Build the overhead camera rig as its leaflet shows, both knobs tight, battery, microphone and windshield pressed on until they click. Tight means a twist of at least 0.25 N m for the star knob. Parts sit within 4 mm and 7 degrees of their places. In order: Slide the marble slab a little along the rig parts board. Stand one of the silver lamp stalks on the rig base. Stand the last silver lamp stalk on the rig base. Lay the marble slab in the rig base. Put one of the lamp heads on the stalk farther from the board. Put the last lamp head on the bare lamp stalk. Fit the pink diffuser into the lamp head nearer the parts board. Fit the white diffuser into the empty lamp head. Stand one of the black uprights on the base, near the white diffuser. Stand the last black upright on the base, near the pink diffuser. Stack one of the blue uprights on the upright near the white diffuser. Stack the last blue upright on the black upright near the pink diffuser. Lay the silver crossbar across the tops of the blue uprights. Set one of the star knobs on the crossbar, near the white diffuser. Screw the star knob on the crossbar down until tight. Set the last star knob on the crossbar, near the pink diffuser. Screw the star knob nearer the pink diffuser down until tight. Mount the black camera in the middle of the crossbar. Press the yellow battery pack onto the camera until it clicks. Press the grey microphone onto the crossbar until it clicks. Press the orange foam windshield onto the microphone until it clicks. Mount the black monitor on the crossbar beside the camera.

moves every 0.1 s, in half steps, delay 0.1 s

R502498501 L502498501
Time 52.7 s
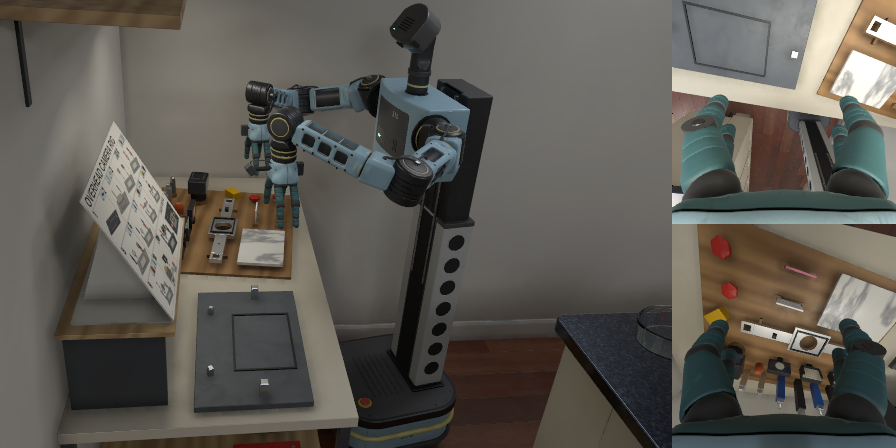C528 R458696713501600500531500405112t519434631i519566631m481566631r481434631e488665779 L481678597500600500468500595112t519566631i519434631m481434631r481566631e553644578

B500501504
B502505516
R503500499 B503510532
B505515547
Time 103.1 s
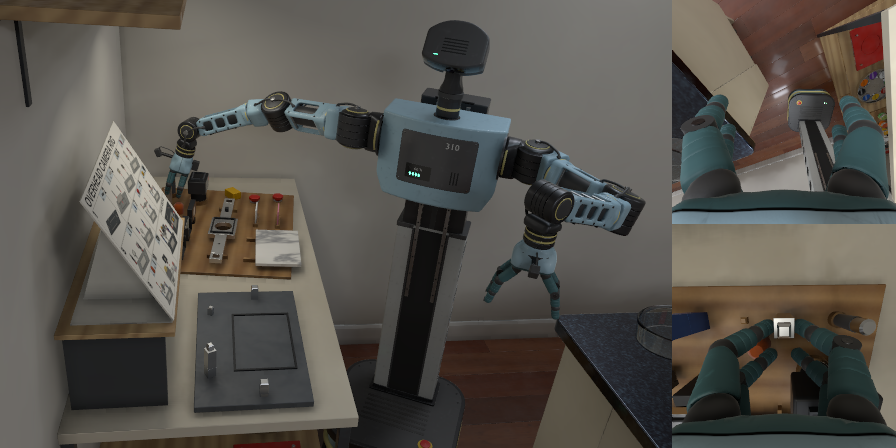C528 R391731726473596500498499600017t519484631i519517632m481514631r481486631e474651706 L607678515500600500406500533112t519566631i519434631m481434631r481566631e665644559

Rt500522488i500466479m500469480r500531480
Rt500524488i500465478m500471481r500529481
Rt500524488i500464477
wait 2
R503486499
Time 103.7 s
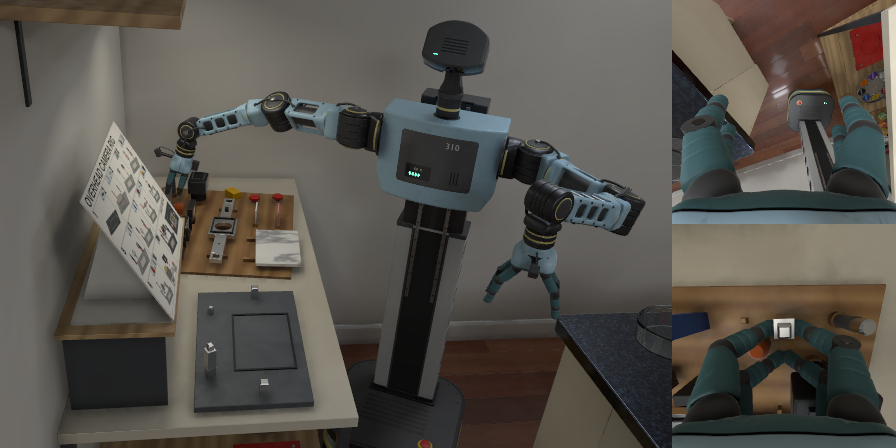C528 R391731726474596500498499600013t519485630i519515630m481505627r481495627e474651706 L607678515500600500406500533112t519566631i519434631m481434631r481566631e665644559

R504472501
R503456502
R503448502
R506444499e515472517
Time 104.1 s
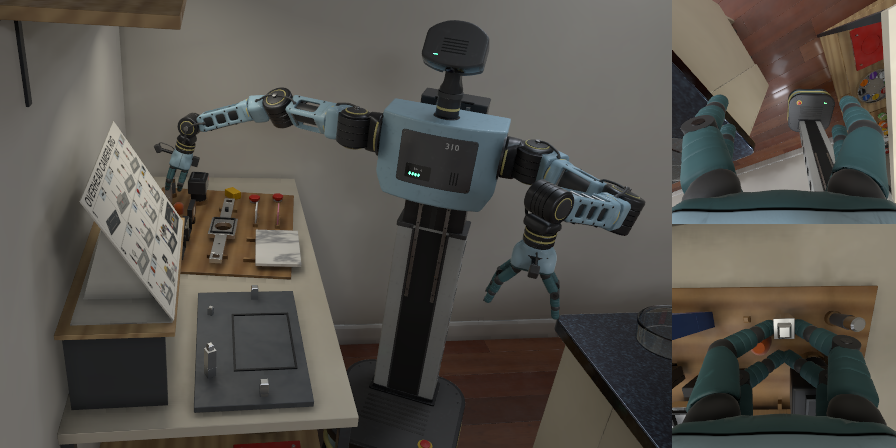C528 R391727726473596501499499600013t519485630i519515630m481505627r481495627e475649707 L607678515500600500406500533112t519566631i519434631m481434631r481566631e665644559

R512442493
R521444483
R534442470
R548440452
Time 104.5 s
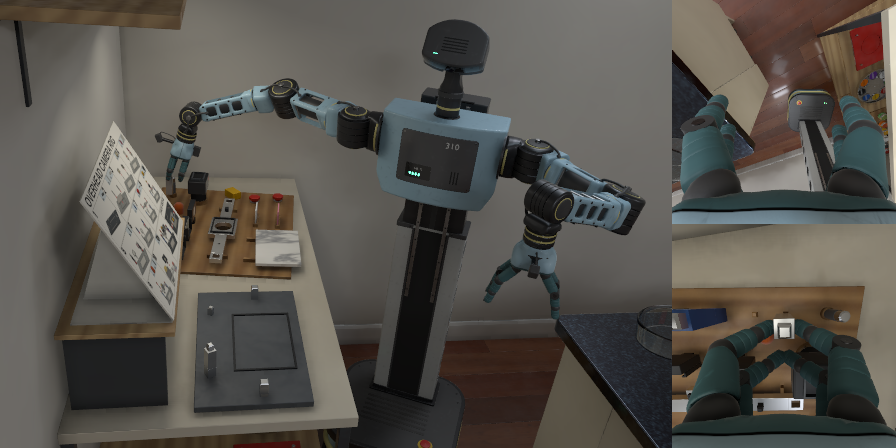C528 R392717724473596501498499600013t519485630i519515630m481505627r481495627e479643711 L607678515500600500406500533112t519566631i519434631m481434631r481566631e665644559

R557436439
R561442428
R561450421e550442518
R561466413
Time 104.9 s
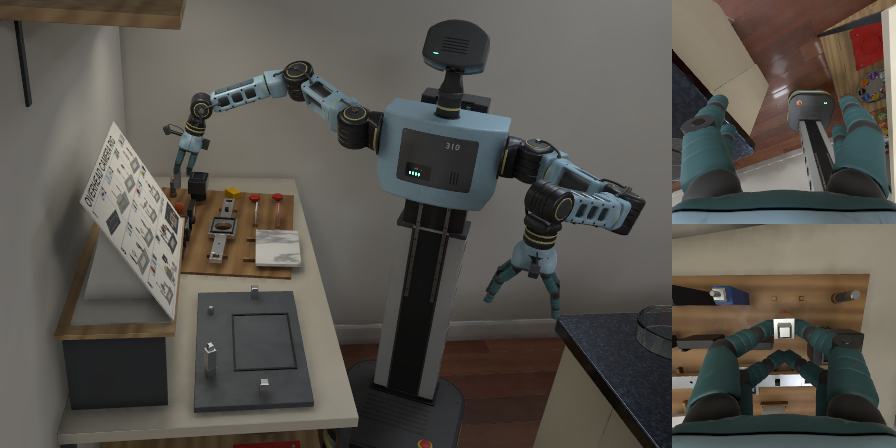C528 R401707714473596501499498600013t519485630i519515630m481505627r481495627e488630717 L607678515500600500406500533112t519566631i519434631m481434631r481566631e665644559

R560480408
R561492403
R560498401
R558500400
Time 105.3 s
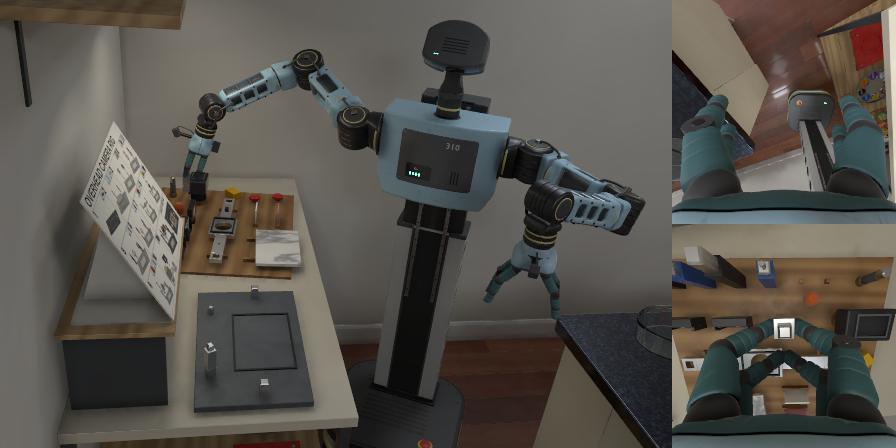C528 R411704698473596501498498600013t519486630i519515630m481505627r481495627e494622718 L607678515500600500406500533112t519566631i519434631m481434631r481566631e665644559

R557502398e502476489
R557502398
R556502400
R554502399
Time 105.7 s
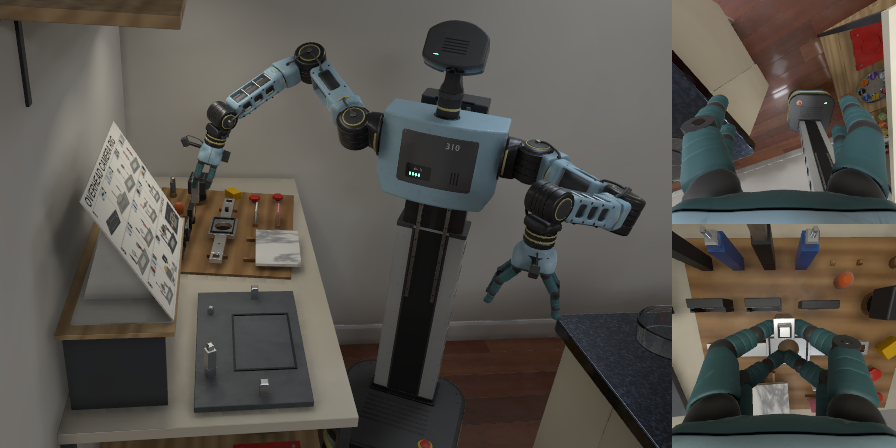C528 R421704681473596501498498600013t519486630i519515630m481505627r481495627e495616716 L607678515500600500406500533112t519566631i519434631m481434631r481566631e665644559

R552502398
R552504398
R551504397e464504479
R548504397
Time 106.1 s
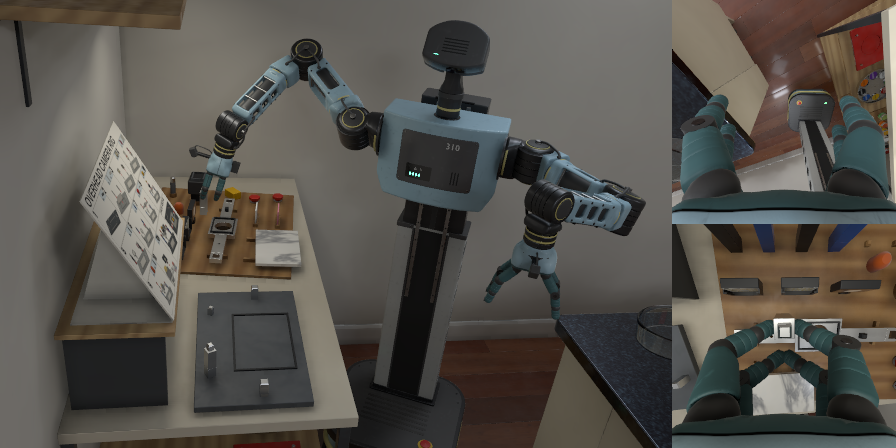C528 R430705664473596501499499600013t519486630i519515630m481505627r481495627e491613712 L607678515500600500406500533112t519566631i519434631m481434631r481566631e665644559

R544504395
R542506396498504499500
R538506394498506499500
R536506394498512499500
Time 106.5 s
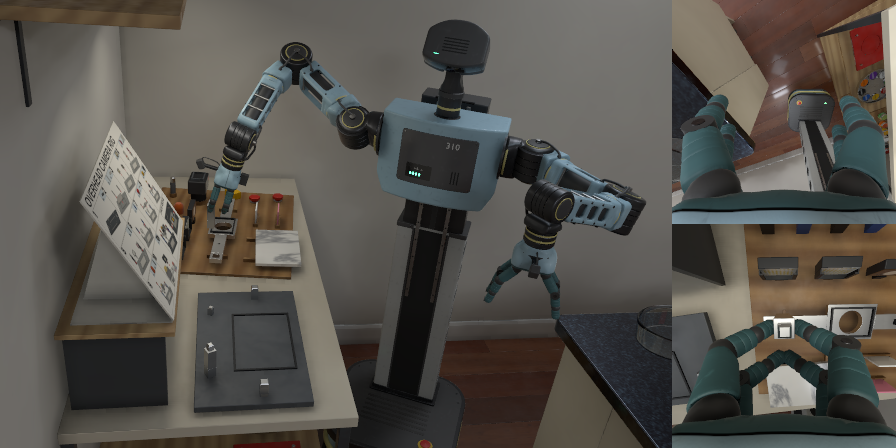C528 R437706646473596501500499600013t519486630i519515630m481505627r481495627e483615707 L607678515500600500406500533112t519566631i519434631m481434631r481566631e666644559

R532508392498514499500
R529510393497516501500
R526510390499516502500
R522512390499516502500
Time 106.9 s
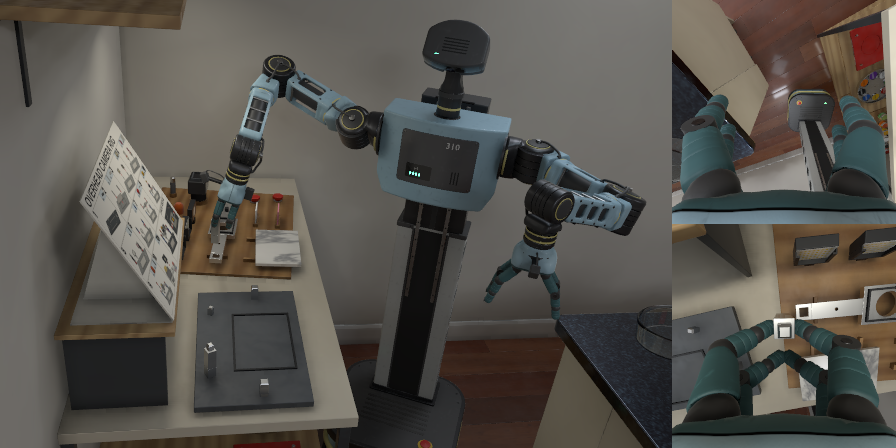C528 R443707628474597503508499600013t519486630i519515630m481505627r481495627e472623698 L607678515500600500406500533112t519566631i519434631m481434631r481566631e666644559

R520512389500516500500
R517512389498516499500
R517512389497516501500
R516512391499516502500
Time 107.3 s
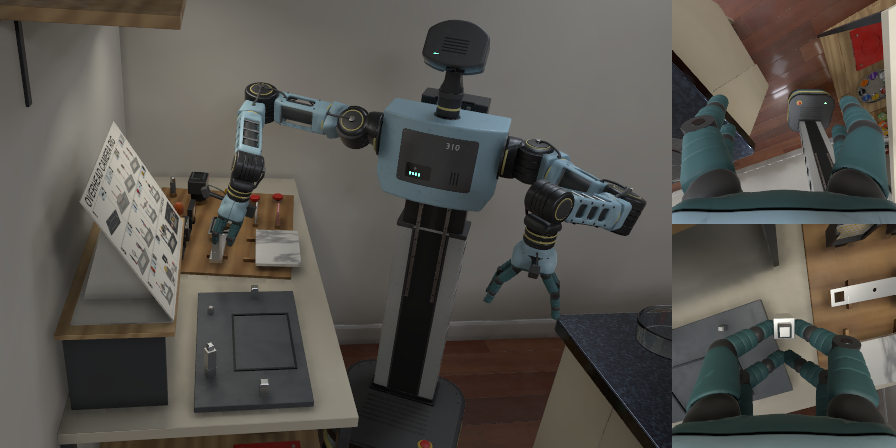C528 R446710609475597506517499598013t519486630i519515630m481505627r481495627e462639683 L607678515500600500406500533112t519566631i519434631m481434631r481566631e666644559

R516512396499516502500
R511514407499514502500
R508518419499512502500e505556412
R505522434
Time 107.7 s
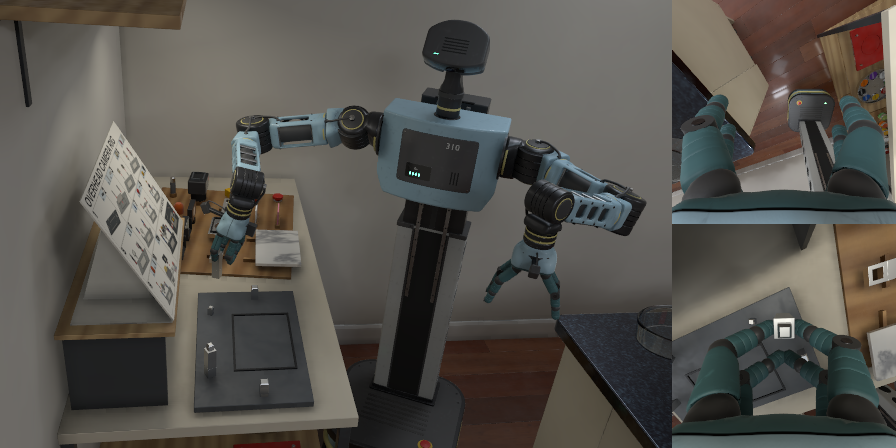C528 R448712592476597508527499596013t519486630i519515630m481505627r481495627e459656666 L607678515500600500406500533112t519566631i519434631m481434631r481566631e666644559

R500524445
R495528453
R491532458
R491532466
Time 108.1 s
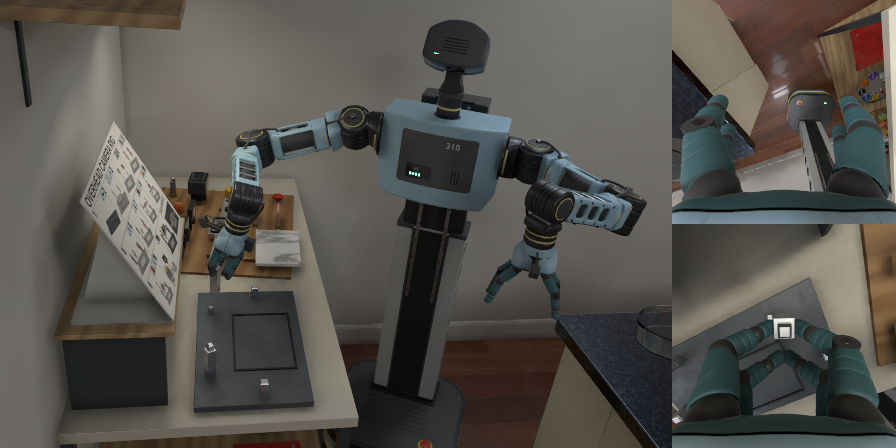C528 R448717582476597509529498596013t519486630i519515630m481505627r481495627e461662655 L607678515500600500406500533112t519566631i519434631m481434631r481566631e666644559

R493526474t500522489i500463476
R494516487
hold
hold
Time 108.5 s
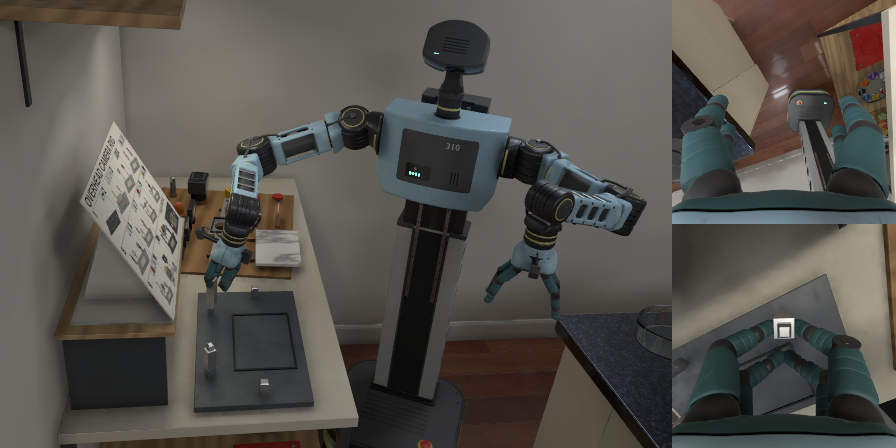C528 R447721577476597509529499596013t519485630i519515630m481505627r481495627e462665650 L607678515500600500406500533112t519566631i519434631m481434631r481566631e666644559

R501498503499500502500
hold
hold
R500504500503502499500
R500508500503504499500
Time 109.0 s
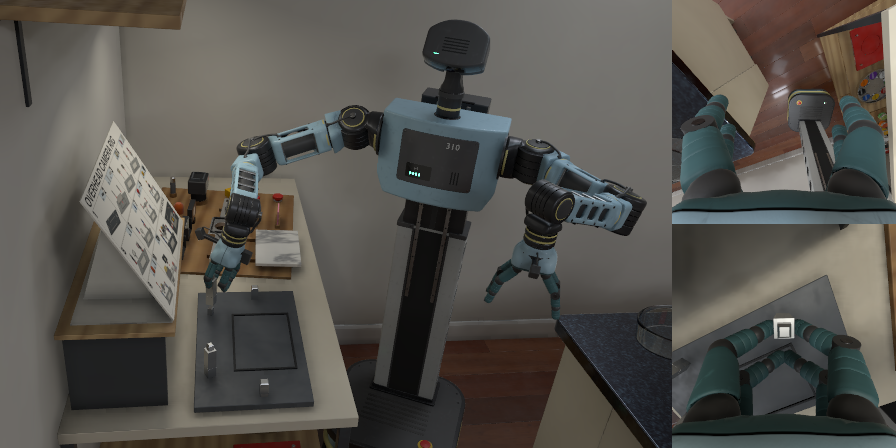C528 R447721577475596508529499596013t519485630i519515630m481505627r481495627e462665650 L607678515500600500406500533112t519566631i519434631m481434631r481566631e666644559

R500510500503504499500
R503510499
R502510501
R502510501
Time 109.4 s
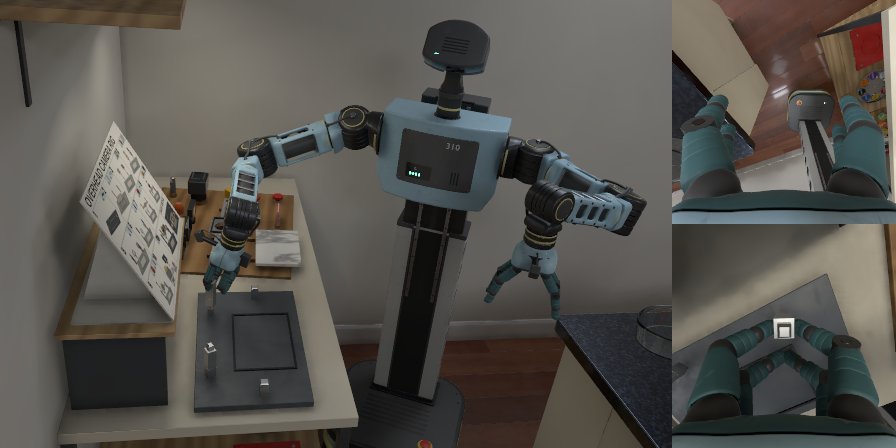C528 R447723577476596510531498595013t519485630i519515630m481505627r481495627e463666648 L607678515500600500406500533112t519566631i519434631m481434631r481566631e666644559

R502510501500500500500
R502510501
R502512501
R501514503
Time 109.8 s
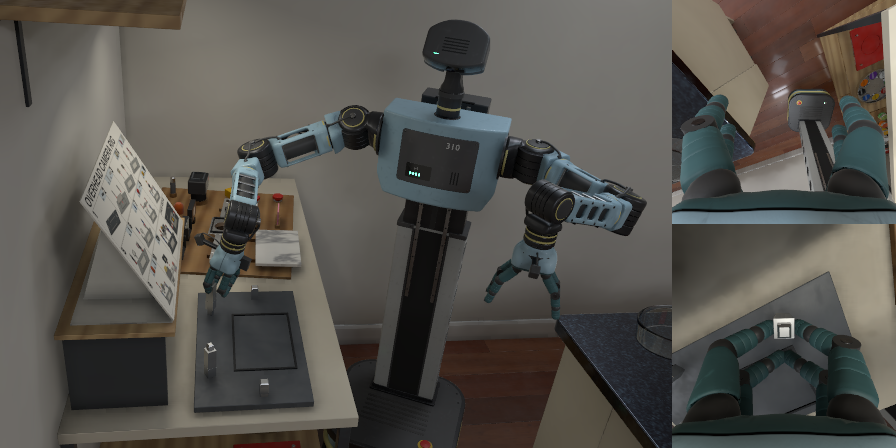C528 R447725577476596510531498595013t519485630i519515630m481505627r481495627e463667648 L607678515500600500406500533112t519566631i519434631m481434631r481566631e666644559

R501514503
R502514501
R502514501
R502514501
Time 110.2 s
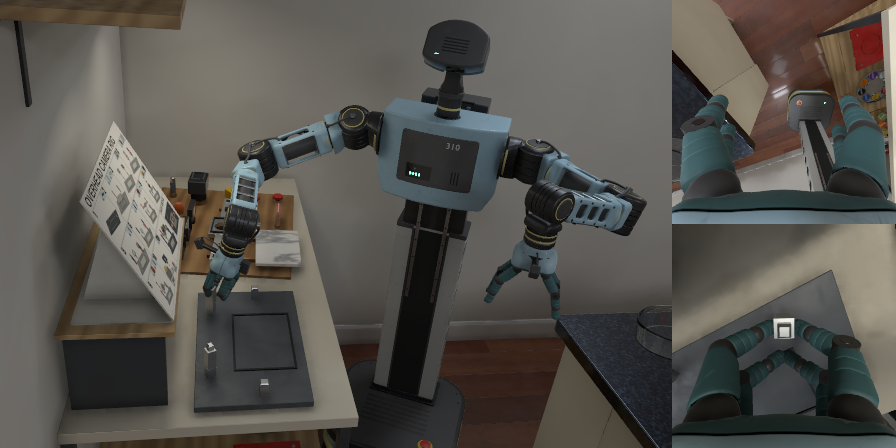C528 R447728577476596510531498595013t519485630i519515630m481505627r481495627e464668648 L607678515500600500406500533112t519566631i519434631m481434631r481566631e666644559

R502510501
hold
hold
Rt500517492i500471483m500481488r500519488
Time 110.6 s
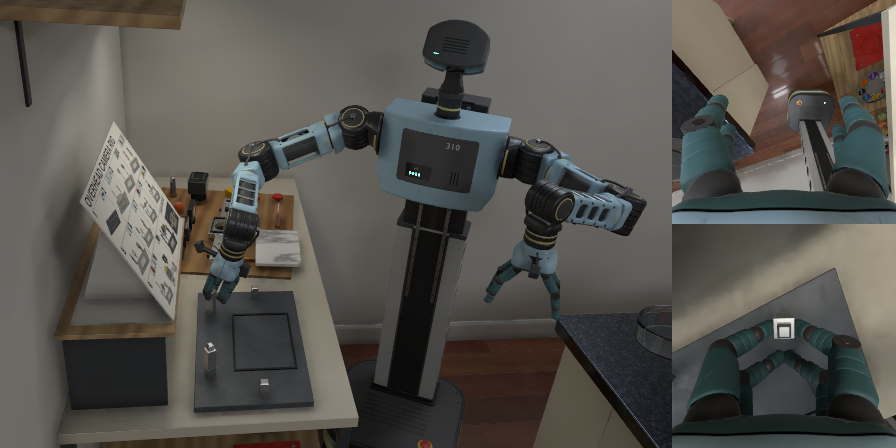C528 R447729577476596510531498595013t519485630i519515630m481505627r481495627e464668648 L607678515500600500406500533112t519566631i519434631m481434631r481566631e666644559

Rt500506498i500489496m500493497r500507497
Rt500499500i500501500m500501500r500499500
Rt500497500i500503500m500503500r500497500
Rt500495500i500505500m500505500r500495500
Rt500489501i500510500m500514502r500486502
Rm500515503r500485503
Rt500495501i500506500m500513503r500486503
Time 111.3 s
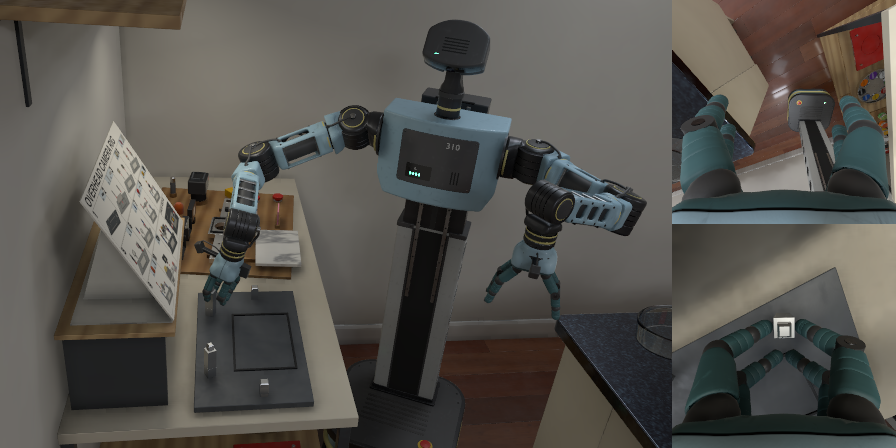C528 R447730577476596510531498595025t519479630i519520631m481511628r481489628e464668648 L607678515500600500406500533112t519566631i519434631m481434631r481566631e666644559

Rm500509502
Rr500495501
hold
hold
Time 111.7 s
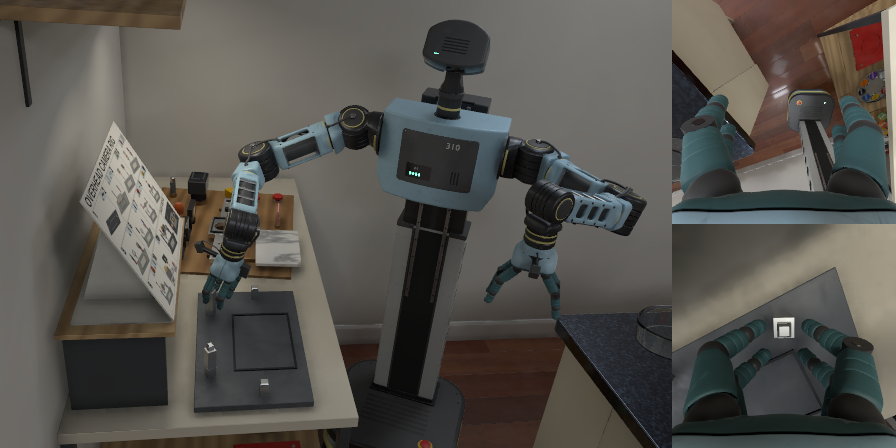C528 R447730577476596510531498595036t519474631i519526631m481525631r481476631e464668648 L607678515500600500406500533112t519566631i519434631m481434631r481566631e666644559

R502486501
R503472502
R503452502r500499500
R505440503t500499500m500501500
